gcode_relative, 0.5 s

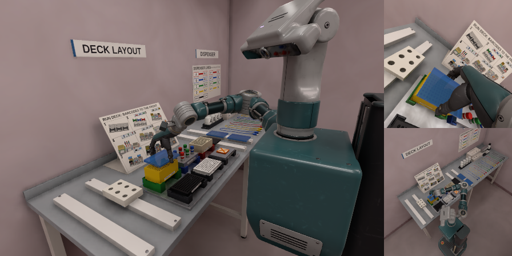R 539 -119 129, 5 4 -100, 100 0 5, 81, tips 15 -3 125, 23 93 126, 6 93 125, -10 43 56, -22 42 51. Base. Camera 18 442 489, 52 -80 -30, -84 -54 -4

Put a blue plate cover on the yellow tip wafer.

G91 G1 X0.9 Y0.9 Z-18.0 A0.4 B-0.3 C-0.1 S66.4
